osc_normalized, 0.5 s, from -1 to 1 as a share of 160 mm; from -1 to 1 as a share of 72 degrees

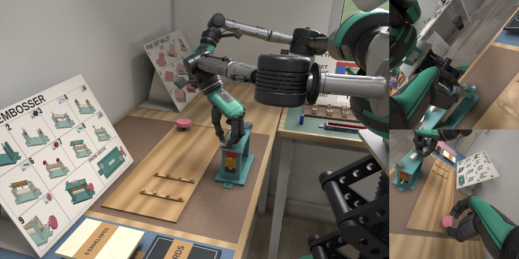R 552 -341 914, 0 1 -100, 50 87 1, 28, tips 15 25 124, 23 69 126, 6 68 126, -10 40 66, -21 39 60. L 459 -7 864, 0 -2 -100, 86 -50 1, 10, tips 12 -35 123, 24 -62 126, 5 -58 124, -10 -43 56, -23 -42 51. Base. Camera 459 859 1295, 9 -90 -42, -99 -10 1

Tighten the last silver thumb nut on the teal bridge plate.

[0.000, 0.000, 0.000, 0.000, 0.000, 0.000, 0.41, 0.000, 0.000, 0.000, 0.000, 0.000, 0.000, 0.000, 0.000, 0.000, 0.000, 0.000, 0.000, 0.000, 0.000, 0.000, -0.002, -0.001, 0.002, -0.004, 0.001, -0.121, 1.00, -0.006, 0.038, 0.012, 0.001, -0.018, 0.009, 0.004, -0.016, 0.009, 0.000, 0.017, 0.029, 0.008, 0.006, 0.020, 0.000, 0.000, 0.000]
